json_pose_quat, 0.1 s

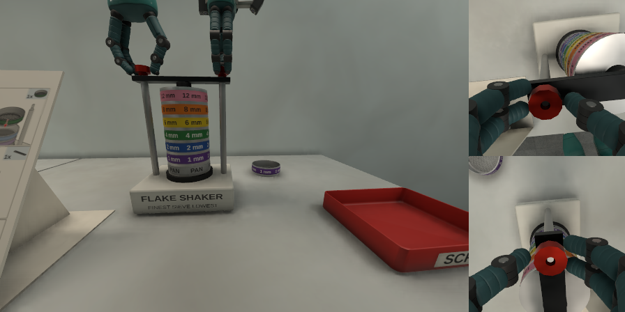R 566 -107 302, 0 0 -100, -97 25 0, 30, tips 0 -24 145, 12 23 146, -12 24 147. L 600 58 301, 1 -2 -100, -36 -93 2, 30, tips 0 24 145, 12 -22 147, -12 -24 147. Base. Head -16 14. Camera 191 -26 201, 93 -27 -25, -28 -96 0
{"right": {"position": [0.566, -0.107, 0.302], "rotation": [0.000, 0.613, -0.790, -0.001], "gripper": 0.030, "thumb": [0.000, -0.024, 0.145], "index": [0.012, 0.023, 0.146], "middle": [-0.012, 0.024, 0.147]}, "left": {"position": [0.600, 0.058, 0.301], "rotation": [0.010, 0.983, -0.186, 0.009], "gripper": 0.030, "thumb": [0.000, 0.024, 0.145], "index": [0.012, -0.022, 0.147], "middle": [-0.012, -0.024, 0.147]}, "base": [0.000, 0.000, 0.000], "head": [-0.279, 0.251]}

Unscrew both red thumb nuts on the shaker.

{"right": {"position": [0.566, -0.107, 0.303], "rotation": [0.000, 0.415, -0.910, -0.001], "gripper": 0.032, "thumb": [0.000, -0.026, 0.145], "index": [0.012, 0.024, 0.146], "middle": [-0.012, 0.025, 0.146]}, "left": {"position": [0.599, 0.058, 0.301], "rotation": [0.007, 0.912, -0.410, 0.011], "gripper": 0.032, "thumb": [0.000, 0.025, 0.145], "index": [0.012, -0.024, 0.147]}, "head": [-0.277, 0.251]}
